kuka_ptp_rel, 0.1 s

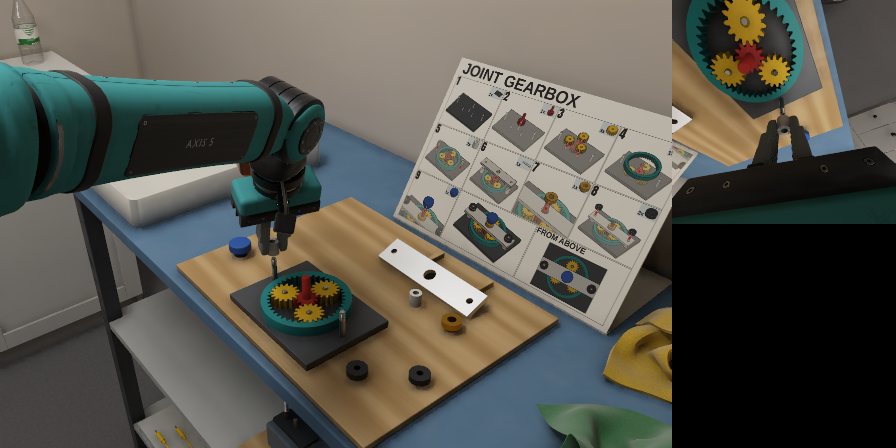R joints -8 -12 120 16 62 -57, 548 124 91, 16 26 -95, -86 52 0, 17. Camera -35 -408 591, 70 50 -51, 58 -81 -1

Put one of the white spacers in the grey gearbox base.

PTP_REL {A1 0.02, A2 0.05, A3 -0.02, A4 -0.04, A5 0.02, A6 -0.03}
GRIP(9.7)
